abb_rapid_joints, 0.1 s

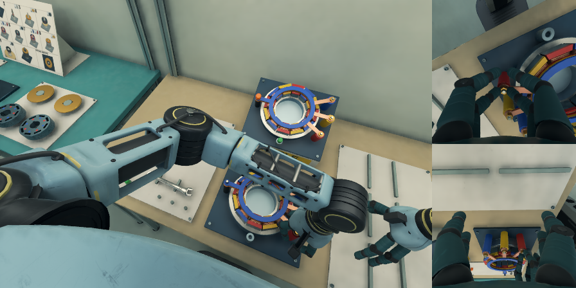R joints 81 86 -106 123 -92 60 36, 351 -290 987, 0 26 -97, -100 1 0, 112, tips 19 -66 132, 19 66 131, -19 66 131, -19 -66 131. L joints 64 -8 -96 88 69 -89 -17, 277 -129 967, -8 4 -100, 43 90 0, 8, tips 19 12 131, 19 -12 131, -19 -12 131, -19 12 131. Torso joints 843. Base. Camera 118 24 1531, 51 21 -83, 38 -93 0
T_ROB_R: MoveAbsJ [80.6,85.6,-106.1,123.2,-92.5,60.1,35.6], vmax, fine, tool0;
T_ROB_R: g_MoveTo 111.7;
T_ROB_R: Set_thumb [18.9,-66.4,131.5];
T_ROB_R: Set_index [18.6,65.7,131.4];
T_ROB_R: Set_middle [-18.6,65.7,131.4];
T_ROB_R: Set_ring [-18.6,-65.9,131.1];
T_ROB_L: MoveAbsJ [64.2,-8.3,-95.6,87.9,69.2,-88.9,-17.4], vmax, fine, tool0;
T_ROB_L: g_MoveTo 7.8;
T_ROB_L: Set_thumb [18.5,12.3,130.9];
T_ROB_L: Set_index [18.6,-11.7,131.2];
T_ROB_L: Set_middle [-18.6,-12.4,131.4];
T_ROB_L: Set_ring [-18.6,12.0,131.2];
Set_torso [842.9];
Set_base [0.0,0.0,0.0];

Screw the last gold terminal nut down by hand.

T_ROB_R: MoveAbsJ [80.6,85.6,-106.1,123.2,-92.4,60.1,35.5], vmax, fine, tool0;
T_ROB_R: Set_thumb [19.0,-66.3,131.6];
T_ROB_R: Set_index [18.6,65.6,131.5];
T_ROB_R: Set_middle [-18.6,65.6,131.5];
T_ROB_R: Set_ring [-18.6,-66.6,131.2];
T_ROB_L: MoveAbsJ [65.9,-8.8,-97.1,87.5,70.6,-88.5,-30.3], vmax, fine, tool0;
T_ROB_L: g_MoveTo 7.9;
T_ROB_L: Set_thumb [18.5,12.5,130.9];
T_ROB_L: Set_index [18.6,-11.8,131.1];
T_ROB_L: Set_middle [-18.6,-7.6,130.0];
T_ROB_L: Set_ring [-18.6,6.1,129.2];
Set_base [0.2,0.1,0.0];
